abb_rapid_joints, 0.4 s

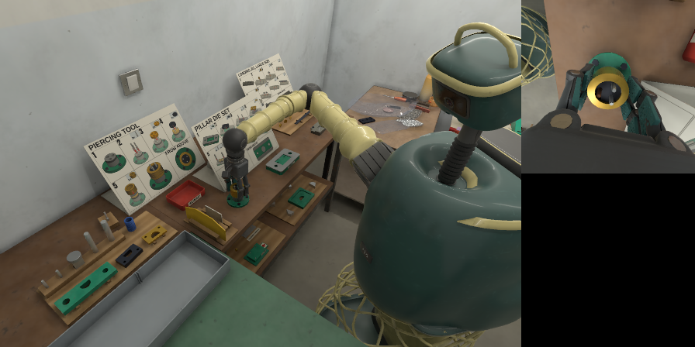R joints 142 89 40 131 91 90 9, 497 -451 59, 0 0 -100, 54 -84 0, 54. Torso joints 530. Base. Camera 605 436 866, -17 -76 -63, -98 22 0
MoveAbsJ [141.6,89.0,39.9,131.0,91.2,90.4,8.9], vmax, fine, tool0;
g_MoveTo 54.1;
Set_torso [529.9];
Set_base [0.0,0.0,0.0];

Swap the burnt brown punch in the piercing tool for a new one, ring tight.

MoveAbsJ [141.9,89.0,40.2,131.1,91.9,91.1,3.6], vmax, fine, tool0;
g_MoveTo 44.6;
